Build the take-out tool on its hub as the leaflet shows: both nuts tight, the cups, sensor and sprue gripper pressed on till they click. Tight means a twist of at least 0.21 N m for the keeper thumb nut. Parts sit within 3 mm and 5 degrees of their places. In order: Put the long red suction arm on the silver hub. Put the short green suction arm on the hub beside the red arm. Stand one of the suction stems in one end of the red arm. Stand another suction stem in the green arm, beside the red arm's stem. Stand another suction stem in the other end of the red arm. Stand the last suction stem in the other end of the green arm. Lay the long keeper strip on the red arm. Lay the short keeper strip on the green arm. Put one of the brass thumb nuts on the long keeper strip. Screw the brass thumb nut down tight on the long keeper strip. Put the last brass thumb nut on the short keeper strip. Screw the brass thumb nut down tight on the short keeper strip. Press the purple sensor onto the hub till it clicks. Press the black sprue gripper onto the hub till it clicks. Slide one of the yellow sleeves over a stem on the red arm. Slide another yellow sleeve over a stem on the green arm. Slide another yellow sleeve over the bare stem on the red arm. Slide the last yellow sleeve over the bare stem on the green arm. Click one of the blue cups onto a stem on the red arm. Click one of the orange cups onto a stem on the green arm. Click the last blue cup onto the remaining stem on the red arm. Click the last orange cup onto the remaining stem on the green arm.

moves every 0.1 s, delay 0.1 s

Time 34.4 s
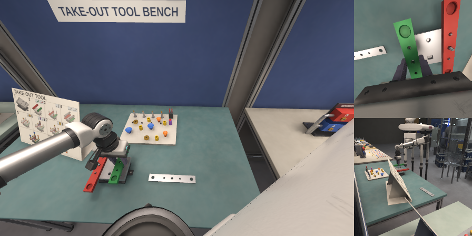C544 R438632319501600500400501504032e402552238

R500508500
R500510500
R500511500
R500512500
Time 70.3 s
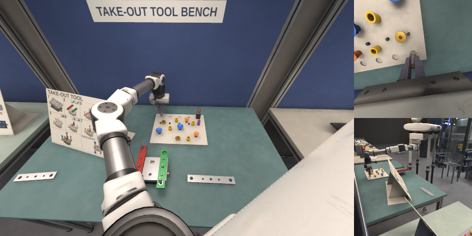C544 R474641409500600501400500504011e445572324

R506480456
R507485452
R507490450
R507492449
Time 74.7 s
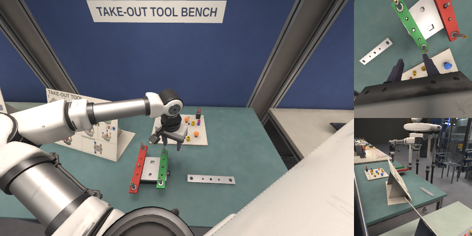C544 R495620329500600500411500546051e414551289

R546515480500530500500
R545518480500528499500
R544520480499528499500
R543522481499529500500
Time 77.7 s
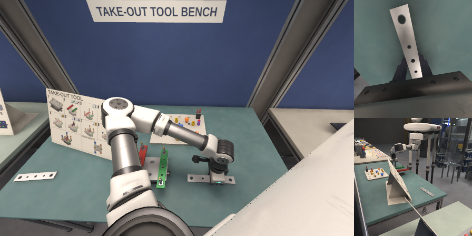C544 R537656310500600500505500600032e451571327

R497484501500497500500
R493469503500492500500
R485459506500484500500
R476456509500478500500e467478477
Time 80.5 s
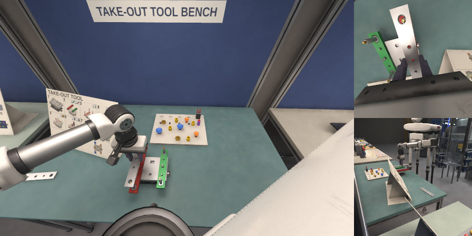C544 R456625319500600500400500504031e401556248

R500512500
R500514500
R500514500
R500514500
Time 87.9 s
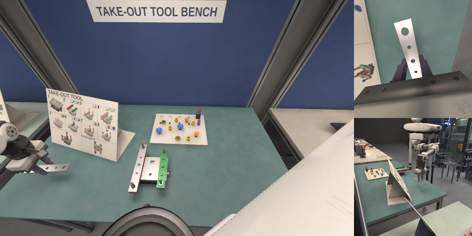C544 R361637316498600500507500400031e399566234

R549474502
R548476502
R546478502
R539484502
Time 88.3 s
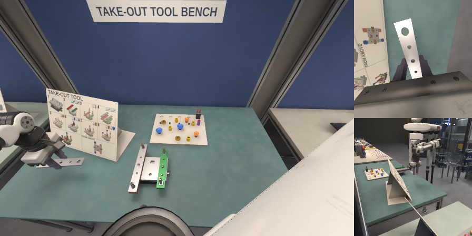C544 R382626317498600500507500400031e402556228

R528492502
R516497501
R507499501
hold
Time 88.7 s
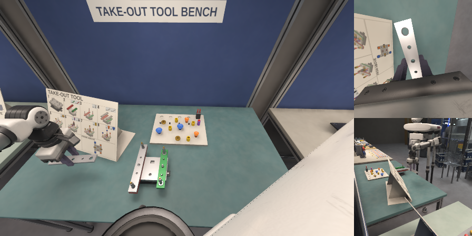C544 R395622317499600500507500400031e403552227

R500500500
hold
B499498500
B496492500
B491485500
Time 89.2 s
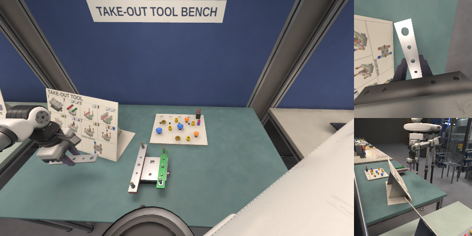C544 R396622317499600500507500400031e404552227

B487478500
B484472499
B481466499
B479463500
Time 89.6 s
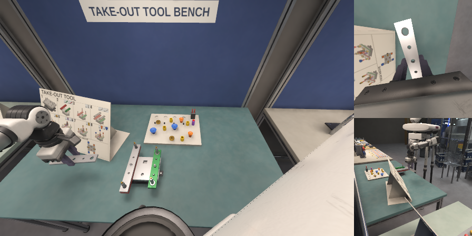C544 R396622318499600500507500400031e403552227

B478462500
B479462500
B480464500
B481467500
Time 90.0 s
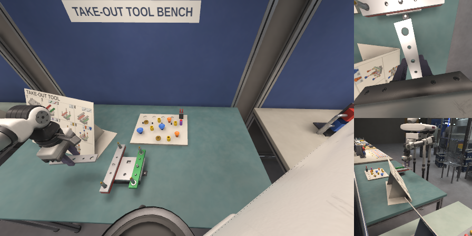C544 R395622318499600500507500400031e403552227

B484472499
B488478499
B492485500
B496493500
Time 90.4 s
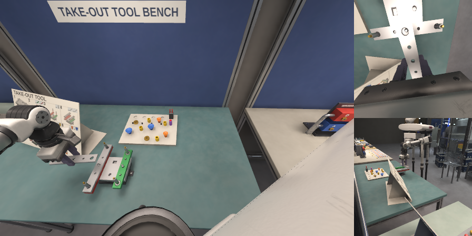C544 R395621318499600500507500400031e403552227

hold
hold
hold
hold
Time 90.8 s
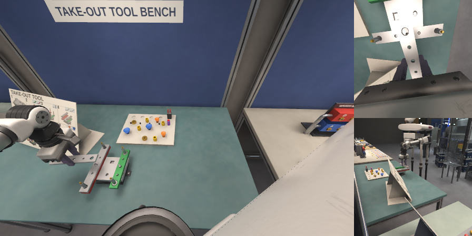C544 R396622317499600500507500400031e403552227

R511498500500519500500
R523497501500539499500
R534496502500547499500
R543496502500548499500
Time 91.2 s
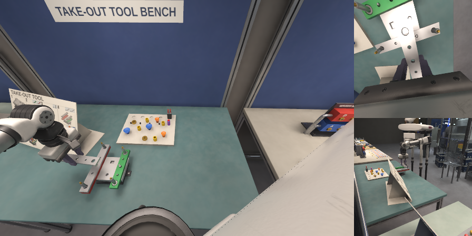C544 R400621318499600500478500402031e403553227

R549496502500549500500
R551497502500549500500
R548499502499549500500
R542501502499547499500
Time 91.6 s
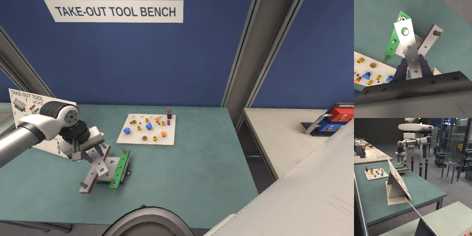C544 R421619318499600501418500442031e402554229

R531504502500540499500
R519506501500530499500
R509504500500516499500
R503502500500505500500
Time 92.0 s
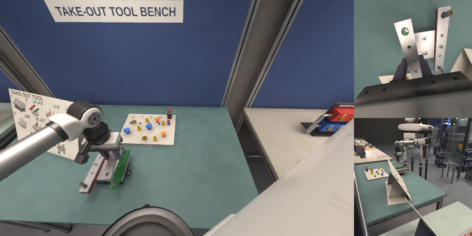C544 R434621319500600500400500499031e401558234

hold
hold
hold
hold
R499499499
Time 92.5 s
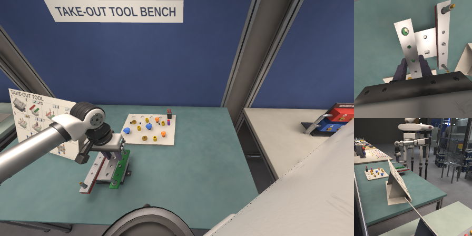C544 R435622319500600500400500503031e400558235

hold
R499500500
hold
hold
hold
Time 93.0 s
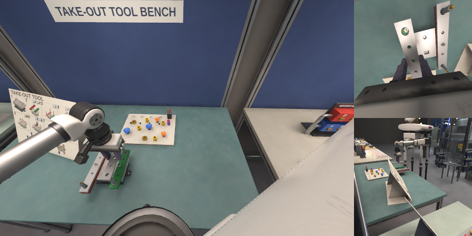C544 R435622319500600500400500503031e400558235

R501504499e499506501
R502509498
R502509498
R501506499
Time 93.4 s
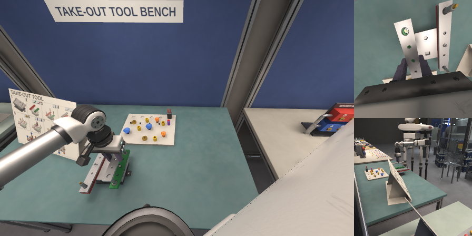C544 R435624318500600500400500503031e400560235

R500507500
R500510500
R500512500
R500513501
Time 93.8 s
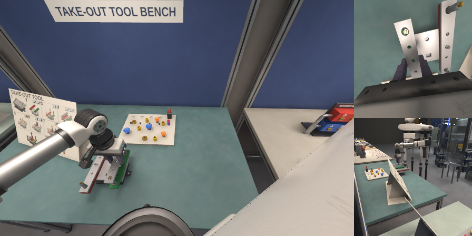C544 R435628318500600500400500503031e400562235

R500515500
R500515500
R501514500
R501513500
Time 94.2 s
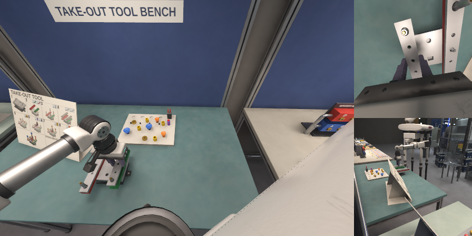C544 R435635318500600500400500503031e399565235

R500511500
R500507500
R500503500
hold
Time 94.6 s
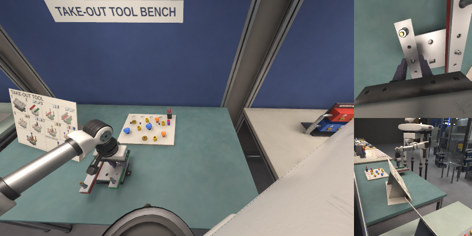C544 R435639318500600501400500503031e399567236

hold
R500501500499501499512
hold
R500501500499500500500
hold
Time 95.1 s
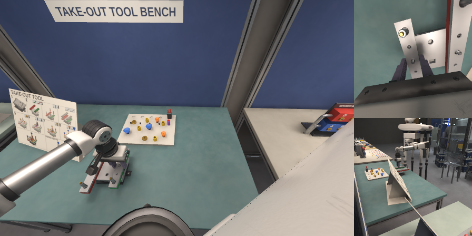C544 R435639318501600501400500504041e399568236

R501491501
R501476503
R504466512500498500500
R508463525499497500500
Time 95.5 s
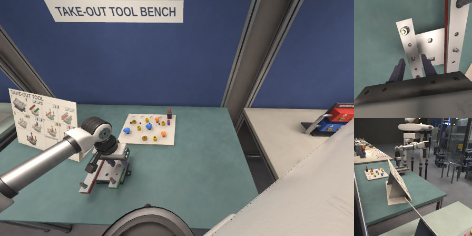C544 R436634319500600500400500504043e399565236

R512470538499497500500
R515481546500498500500
R517492549500498500500
R517502550500497500500
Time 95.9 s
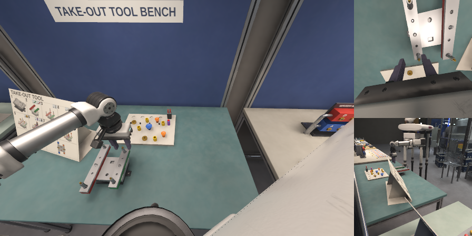C544 R441621334500600499400500500043e400558253

R517512550501497500500
R516520548501497501500
R513528541
R510536532501498500500
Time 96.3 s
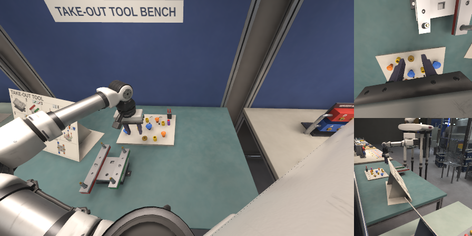C544 R449625355500600499400500495043e405560276

R507536521
R503530510501499500500
R501520503
hold
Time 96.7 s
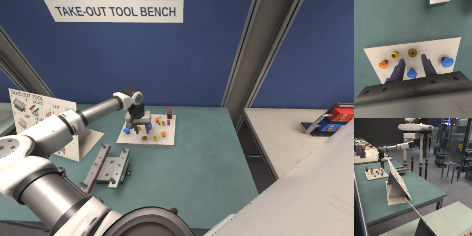C544 R452640365500600499400500493043e409567286

hold
hold
R500513500e499510500
R501526499501500500500
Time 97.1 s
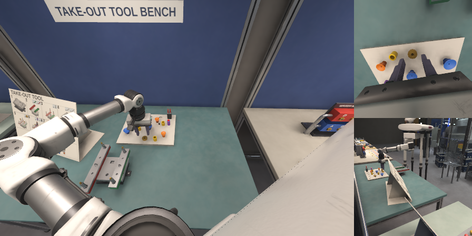C544 R452642365500600500400500493043e409569287

R501527499
R500519500
R500510500
hold
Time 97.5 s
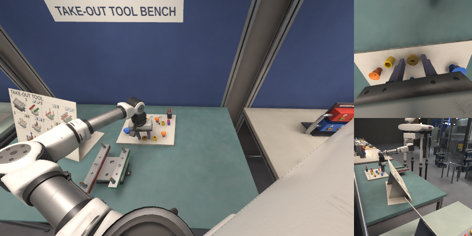C544 R453651365500600500400500493043e408574287

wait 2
R500500500500500500460
R500500500500500500460
R500500500500500500460
hold
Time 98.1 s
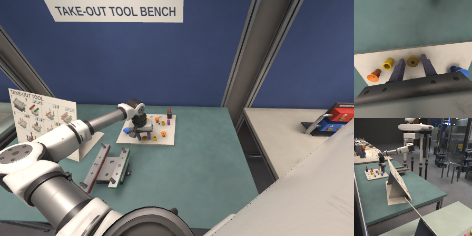C544 R453652365500600501400500493043e408575287

R500500500500500500462
hold
R500492500
R500478500
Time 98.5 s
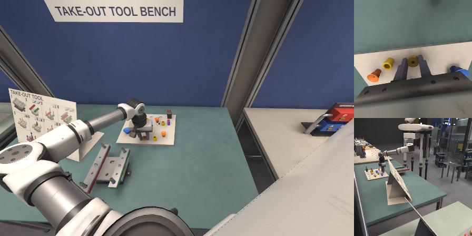C544 R453652365500600500400500493028e408574287

R498464498500494500500
R494456494500483500500
R488456487500471500500
R481461480499461500500
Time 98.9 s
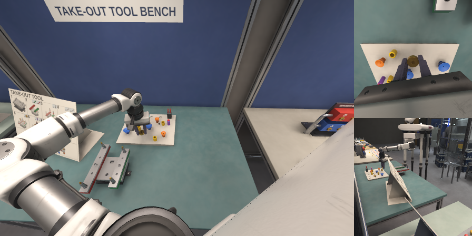C544 R451636363500600501403500476028e408567284

R475468473499456500500
R471477468500456500500
R468485465500457500500e490487454
R467491463499458500500
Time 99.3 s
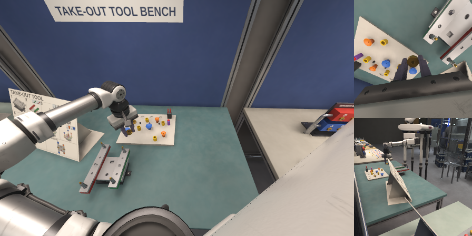C544 R439623351500600501437501422028e404556270

R466496463499459500500
R466500463500459500500
R467505463500458500500
R467508464500456500500
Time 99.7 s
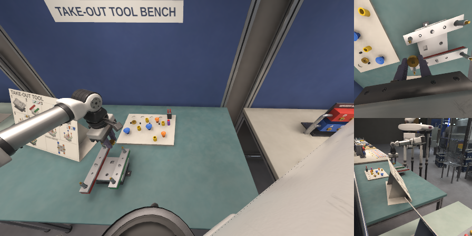C544 R424622335500600501495501400028e402552250

R470512467500455500500
R474515472500454500500
R480515479499461500500
R488515487499475500500
